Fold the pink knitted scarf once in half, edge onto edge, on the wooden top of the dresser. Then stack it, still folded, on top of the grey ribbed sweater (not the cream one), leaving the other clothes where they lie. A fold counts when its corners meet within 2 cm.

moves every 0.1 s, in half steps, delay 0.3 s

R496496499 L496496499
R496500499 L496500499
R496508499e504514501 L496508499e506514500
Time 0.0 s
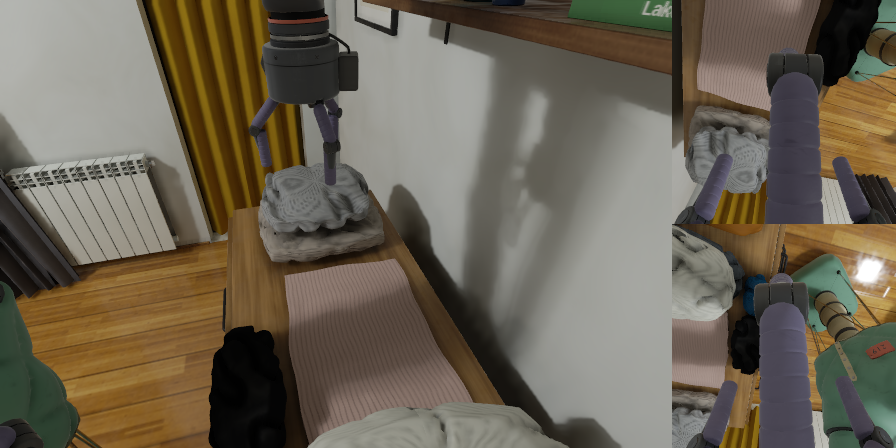C536 R459550252500600500447500415102e375464239 L490552356500600500447500415102e409458361

R496522499e504528501 L497520500e506526500
R497534500e504540501 L497534500e506540500
R497544500e506546500 L497544500e506546500
R497554500e507552498 L496554499e507550501
R496556499e506554500 L496554499e507554501
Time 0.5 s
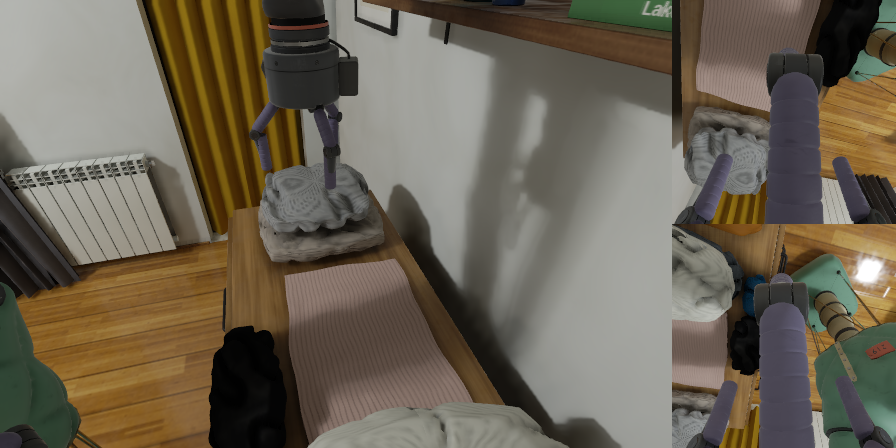C536 R459551252500600500447500415102e375466239 L490555356500600500447500415102e409459361

R496556499e506556500 L496554499e506556500
R496550499e503556500 L497548500e504556498
R497544500e504552501 L497544500e503552500
R497542500e503552500 L497544500e503550500
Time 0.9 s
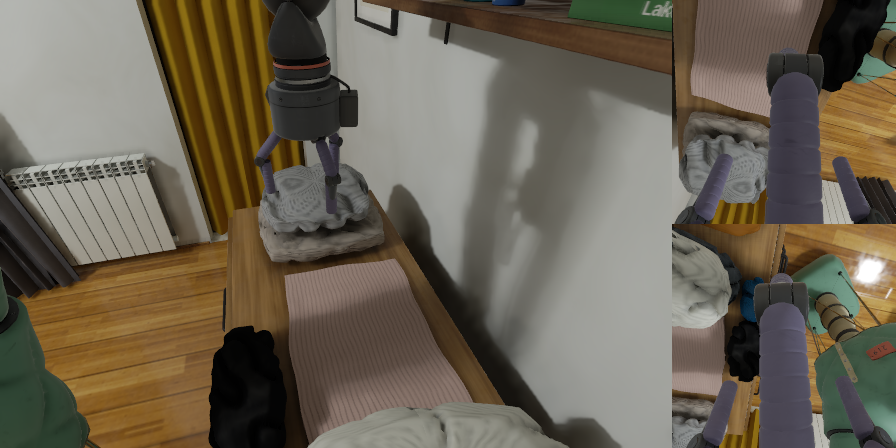C536 R459561252500600500447500415102e376475239 L490564356500600500447500415102e410468361

R497550500e506554500 L496548499e506552500
R497550500e504556501 L497548497e506554500
R497550497e503556500 L497550497e506554500
R497548497e503554500 L497548500e504554498
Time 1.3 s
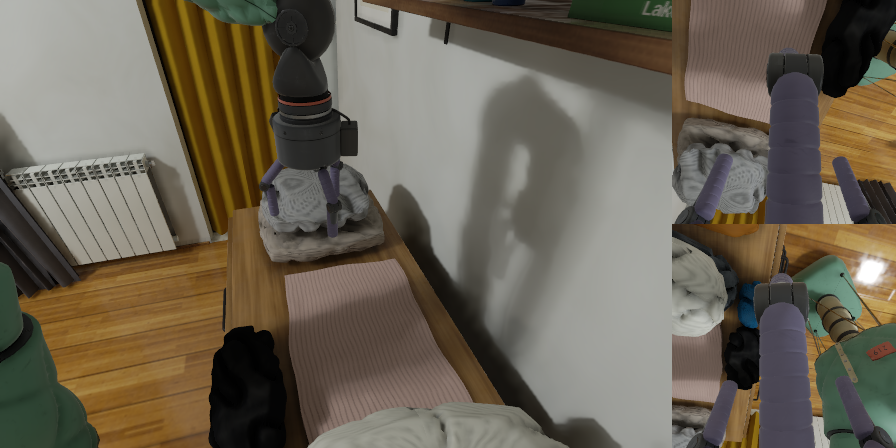C536 R459570252500600500447500415102e376484239 L490573356500600500447500415102e410477361

R496544499e503548500 L497544500e504550498
R497540500e504544501 L497538500e503544500
R497538500e503544500 L496538499e504544501
R497544500e503550500 L497544500e504548501
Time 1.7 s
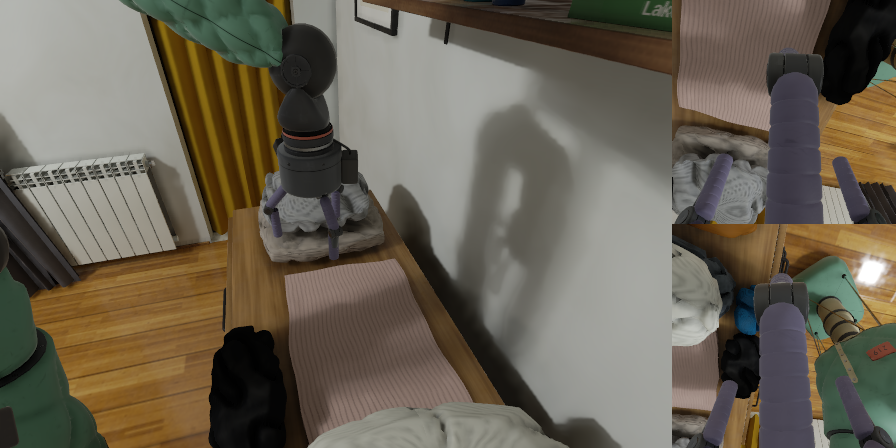C536 R459580252500600500447500415102e376494239 L490583356500600500447500415102e410487361

R496550499e503554500 L496548499e503554500
R496548499e503554500 L497546500e503554500
R496540499e501552501 L497540500e501552499
R497530500e501546501 L497532497e501546499
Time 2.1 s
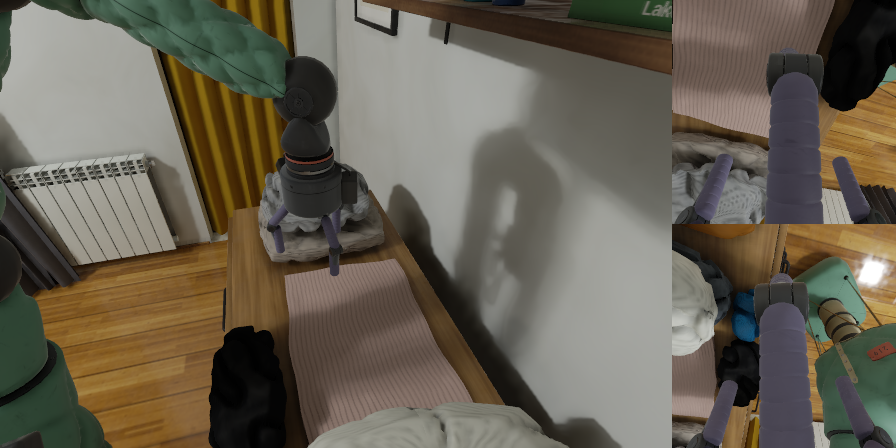C536 R459588252500600500447500415102e376502239 L490591356500600500447500415102e410495361

R497520500e501534501 L497520497e501534499
hold
hold
hold
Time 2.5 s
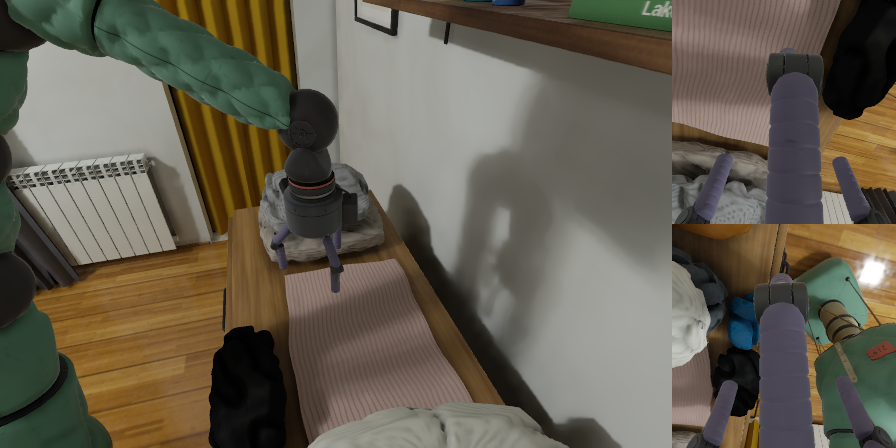C536 R459597252500600500447500415102e375511239 L490600356500600500447500415102e410504361

hold
hold
R501498520499494499500 L507496498499494499500
R504498544500486497493 L519494493500486497493
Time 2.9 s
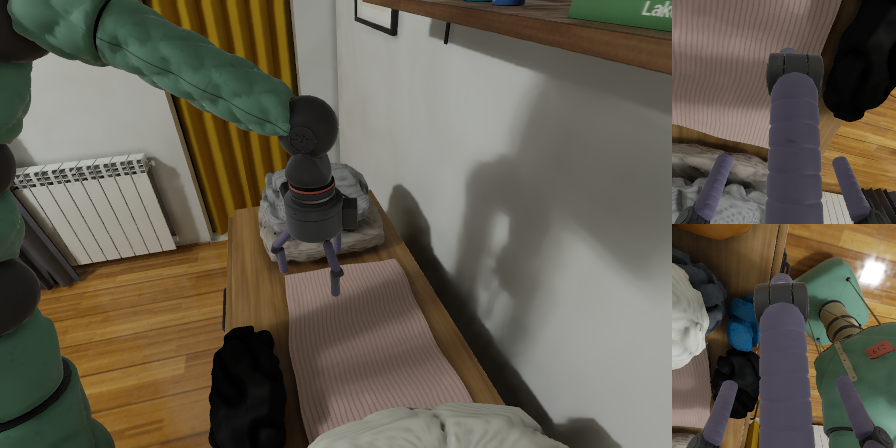C536 R459598252500600500447500415102e375513239 L490601356500600500447500415102e409506361

R507496576498478496500 L535492488498476496500
R511496601498470496486 L546492485498470496486
R513496623497464494500 L556490480497464494500
R514496637497458492484 L563490479498460493480
R514496642497456492500 L567488477498458493500
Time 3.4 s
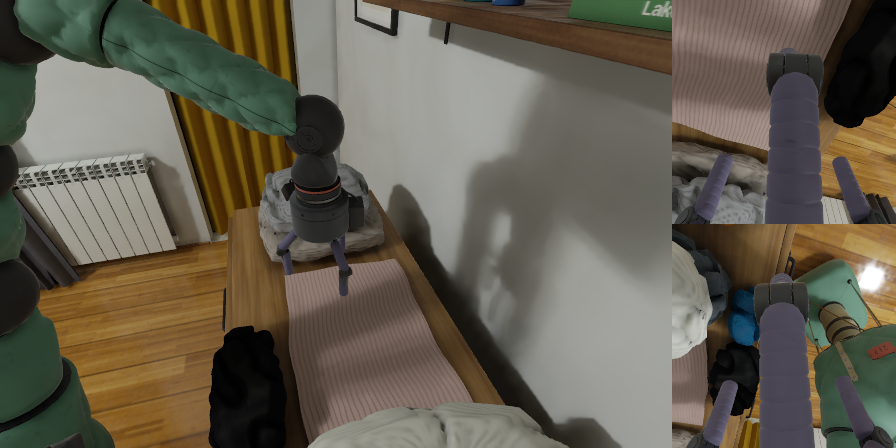C536 R460598259501600500453500412102e376513242 L494600355501600500454500411102e412507360

R514494645498456493494 L567488477498456493493
R514496645498456493500 L567488477497456494500
R517500645498456493492 L568494478495456493492
R524516638498452490500 L574510478497452492500
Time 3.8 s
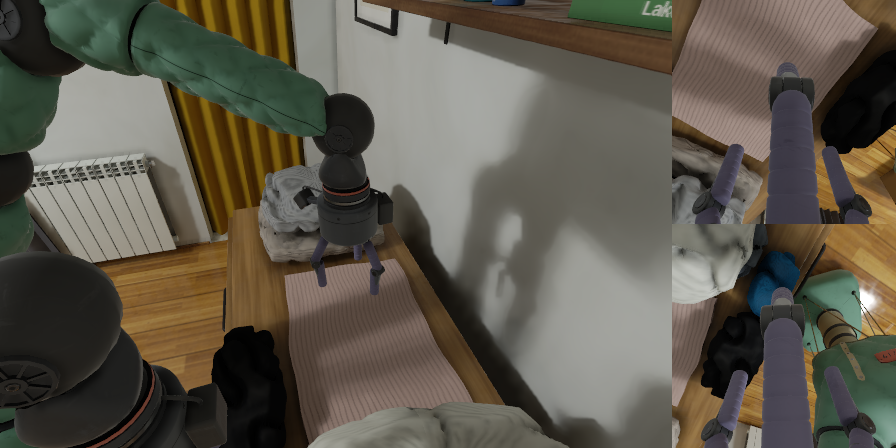C536 R463598283505600498476499403082e380514254 L505599351504600499476500403082e419510359

R530536627498450490491 L582530478497450492492
R542566603498446490500 L588562477497448492500
R551590578498446490493 L591588480497446492493
R557608557498448490500 L588606483498448490500
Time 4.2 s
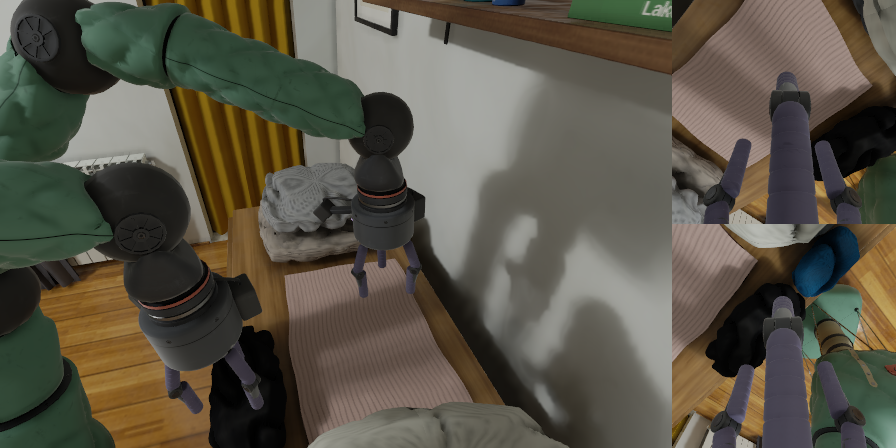C536 R467598309510599498505497400068e385518270 L518599347508600499505498400068e429515356

R556614540498452490497 L584612482498450490497
R553616519497458492500 L577614478497458492500
R550616499498464493500 L568616473498464493500
R546610482500472494500 L558610469500474494500
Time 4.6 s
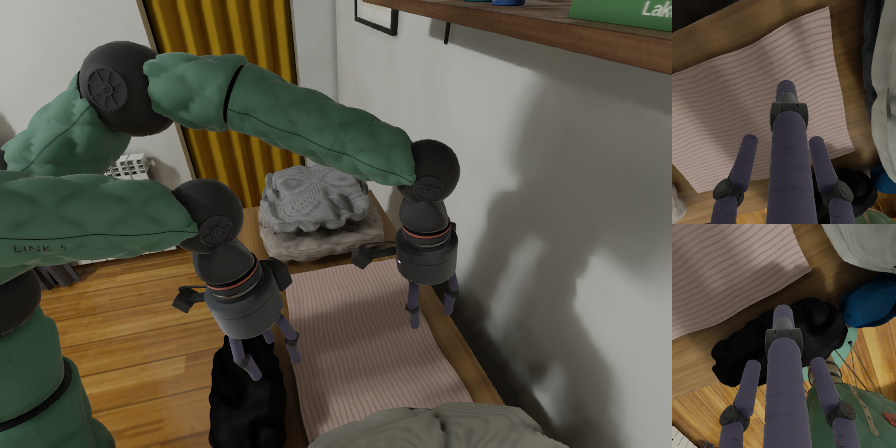C536 R476613325515599500537494407054e393529281 L535613344512599500537496407054e443527352

R540598474500480494500 L547598469500480494500
R530576473501486496500 L534574477500486494500
R519552479500490497500 L520552483
R508526485 L510526492500496497500
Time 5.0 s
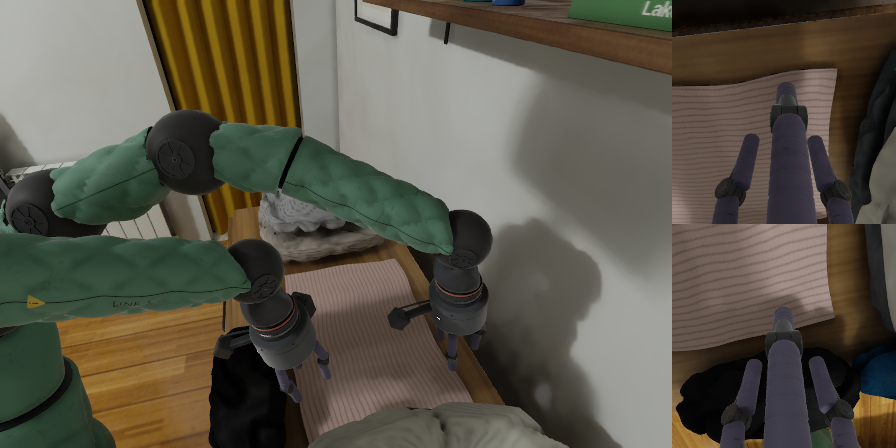C536 R485634327519598502558491419051e402543285 L549635339515599502558493419051e456545347

R501508493
L499498499
hold
hold
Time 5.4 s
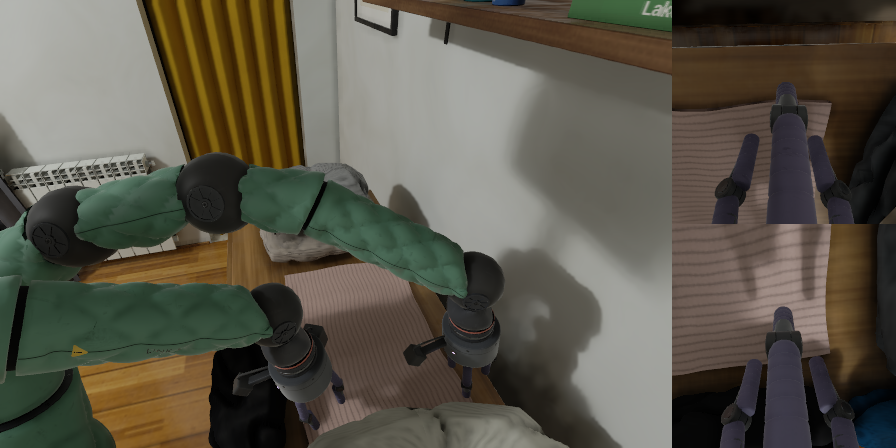C536 R490646324520598504563490423051e406551283 L554646335517599503563492423051e461555343

hold
hold
R496494499 L494492500
R494494497
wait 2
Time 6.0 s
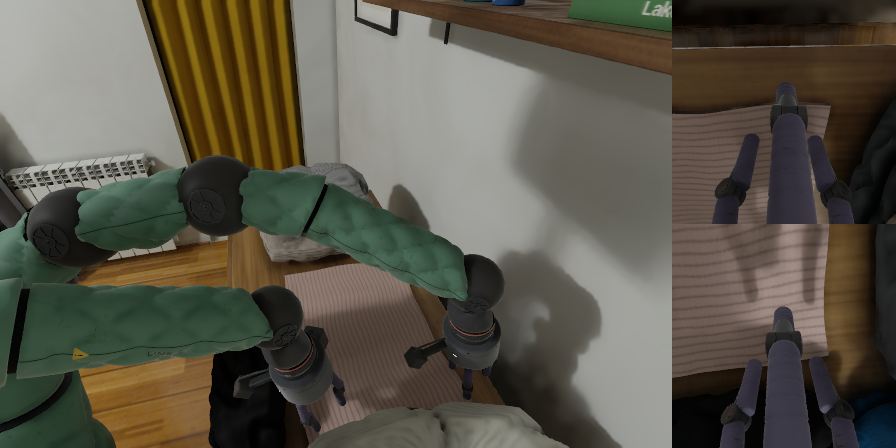C536 R490646323520598504563490423051e407551283 L554647335517598503563492423051e462555343

L496496499
hold
L496496499
R498510493501498499500 L496508496500498500500
R499526486 L497526492
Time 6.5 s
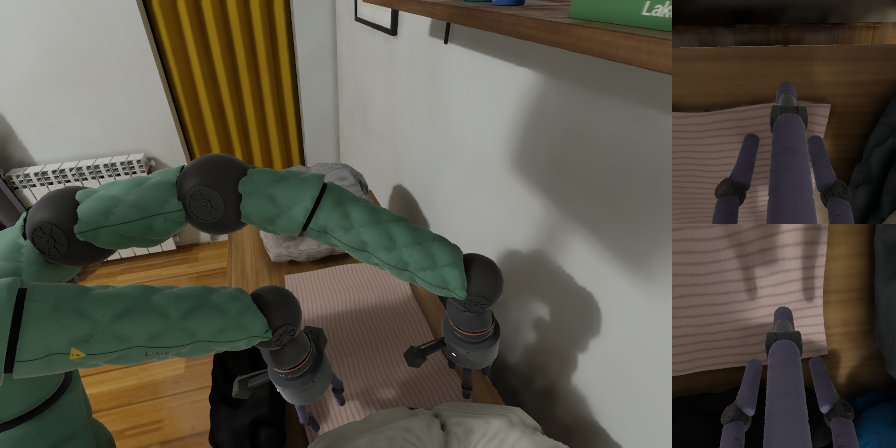C536 R490646323520598504563490423051e406550283 L554646335517598503563492423051e461555344

R501538482500496500500 L498538490500496500500
R499540483 L500540492
R499536489 L500534494
R498532493 L497528494
R498518496 L496520496
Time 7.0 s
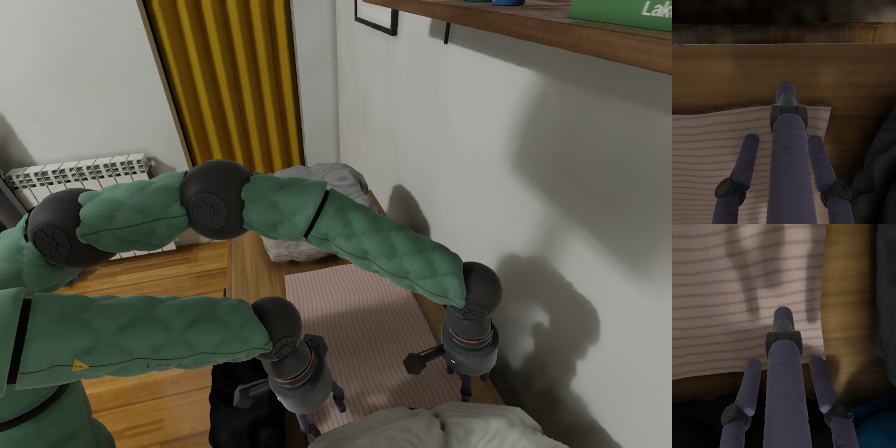C536 R490650321520598504564490424051e407552282 L554650334517599503564492424051e462557343

hold
R497500497
hold
hold
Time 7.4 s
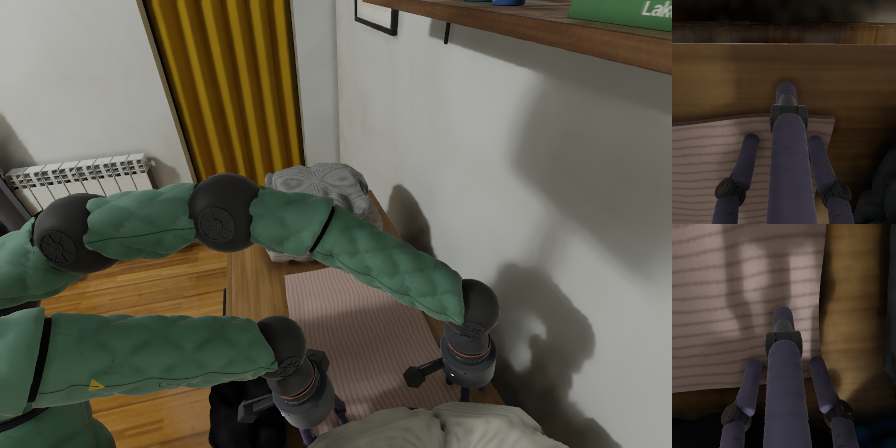C536 R491656320520598504565490424051e409556281 L554657333517599504565492425051e463561342

R496500499500500500487 L496500499500500500487
R496500499500500500490 L494500497500500500490
R494502497500500500490 L493500496500500500490
R491502498 L491500498
R491502498499500499490 L490500496
R491502498499500499490 L490502499500500500490
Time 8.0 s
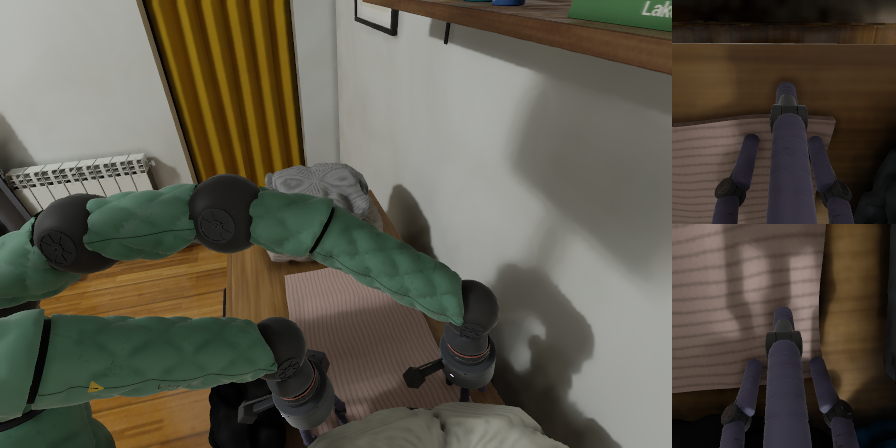C536 R491656320520598504565490424051e409556281 L554657333517598504565492425051e463561342

R493502499500500500490 L490502499500500500490
R493502499500500500490 L490502499500500500490
R493502499500500500490 L491502498500500500490
R493502499500500500490 L491502498500500500490
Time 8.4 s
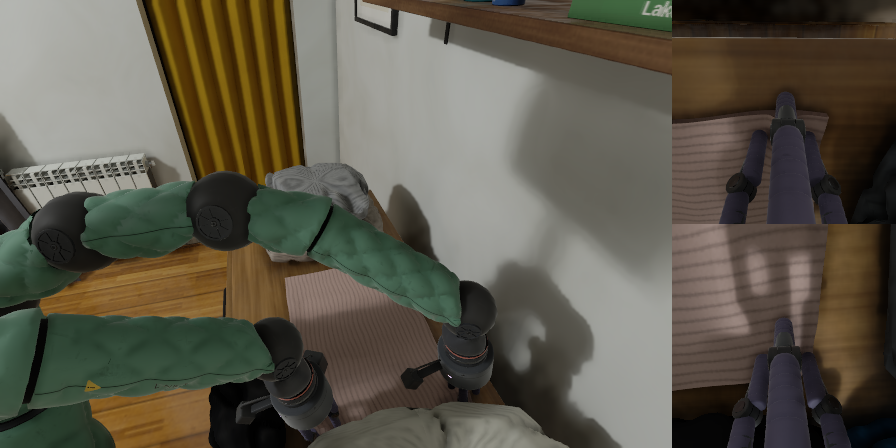C536 R490656320521598504565490424029e408555281 L553657333517598503565491425031e463560342

R494502497500500500491 L493500499500500500490
R494500497500500500494 L496500499500500500492
R494500497500500500495 L497498500500500500494
hold
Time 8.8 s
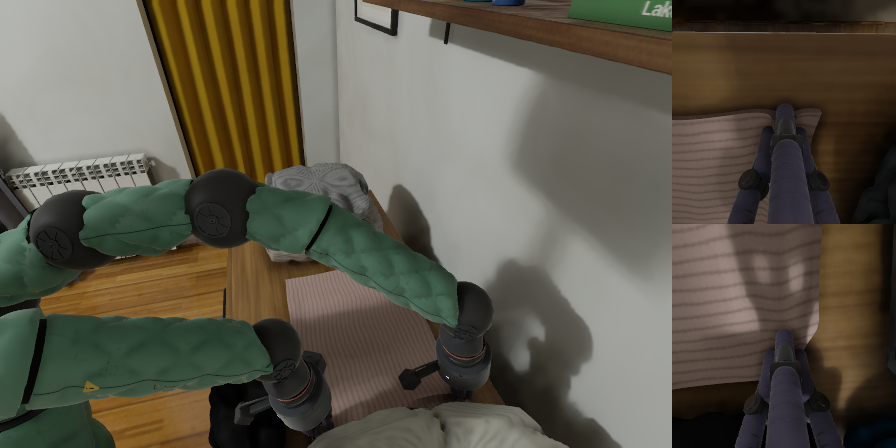C536 R489657320520598504565490424011e408555281 L552657333517598503565491425013e463559342

hold
R492482506 L495480506
R489462515 L492458515
R489436527 L490434526
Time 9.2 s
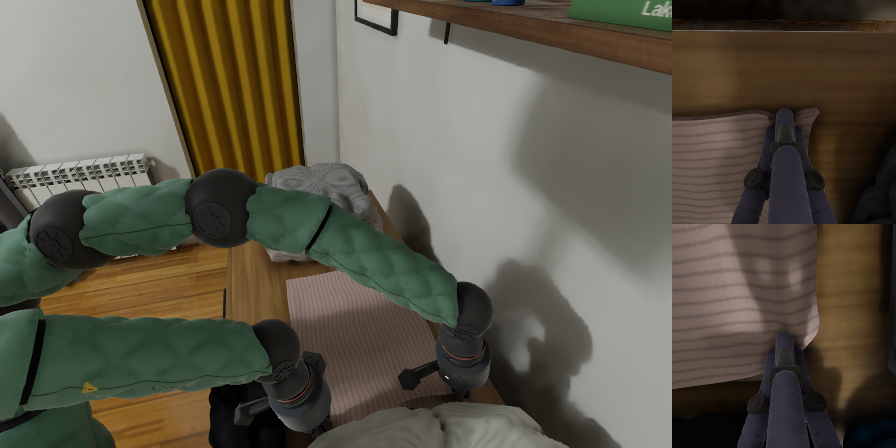C536 R489657320521598505565490424007e408555281 L552657333517599503565491425007e463559343

R488418535500498500500 L488418535500500497500
R487406545503498503500 L487406545498500493500
R487400553507498504500 L487398553495498490500
R489392560510498504500 L486392563494498486500
